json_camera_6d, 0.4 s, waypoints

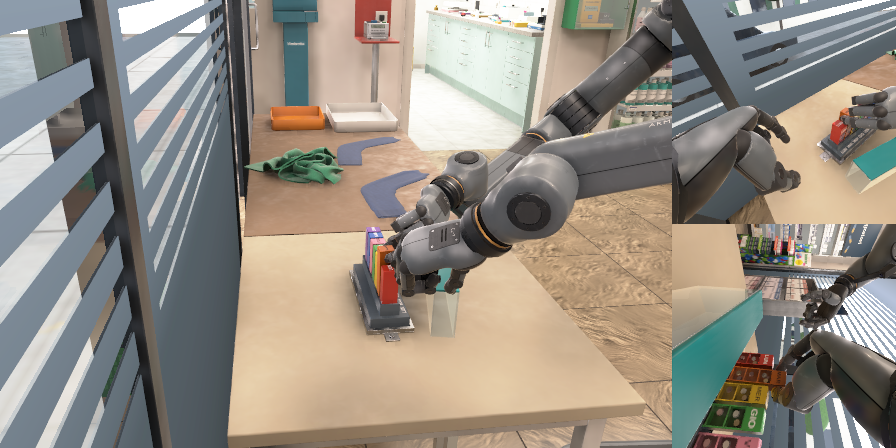R 90 44 947, -84 54 8, 2 18 -98, 8, tips 16 28 123, 25 61 124, 6 45 64, -14 43 57. L 124 80 763, 7 66 75, 99 6 -15, 28, tips 17 -16 123, 26 -77 125, 6 -44 75, -13 -40 66. Base. Camera 552, 1 -92 -40
{"right": {"position": [0.090, 0.044, 0.947], "rotation": [0.541, 0.825, 0.161, 0.023, 0.177, -0.984], "gripper": 0.008, "thumb": [0.016, 0.028, 0.123], "index": [0.025, 0.061, 0.124], "middle": [0.006, 0.045, 0.064], "ring": [-0.014, 0.043, 0.057]}, "left": {"position": [0.124, 0.080, 0.763], "rotation": [0.141, -0.750, 0.646, 0.988, 0.061, -0.145], "gripper": 0.028, "thumb": [0.017, -0.016, 0.123], "index": [0.026, -0.077, 0.125], "middle": [0.006, -0.044, 0.075], "ring": [-0.013, -0.040, 0.066]}, "base": [0.000, 0.000, 0.000]}

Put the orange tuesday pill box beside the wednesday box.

{"right": {"position": [0.090, 0.044, 0.947], "rotation": [0.541, 0.826, 0.162, 0.023, 0.178, -0.984], "gripper": 0.012, "thumb": [0.017, 0.026, 0.123], "index": [0.025, 0.064, 0.125], "middle": [0.006, 0.045, 0.064], "ring": [-0.013, 0.043, 0.057]}, "left": {"position": [0.124, 0.080, 0.763], "rotation": [0.142, -0.750, 0.646, 0.988, 0.061, -0.145], "gripper": 0.028, "thumb": [0.017, -0.016, 0.123], "index": [0.027, -0.077, 0.125], "middle": [0.006, -0.044, 0.075], "ring": [-0.013, -0.040, 0.066]}, "base": [0.000, 0.000, 0.000]}
